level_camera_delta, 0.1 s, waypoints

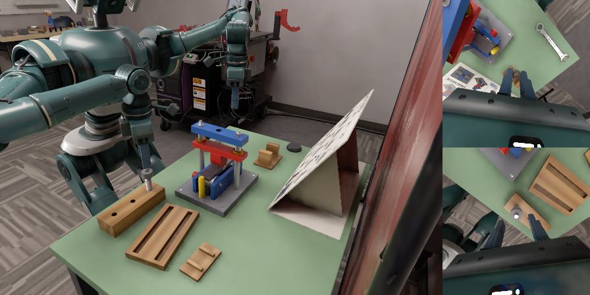R -197 379 619, 0 100 1, 38 1 -93, 50. L 47 305 835, 0 100 1, 10 -1 100, 16. Base. Camera 522, 1 49 87, 100 -1 0

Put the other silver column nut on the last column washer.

R500499500500501500500 L463485460500468500484 B501500500
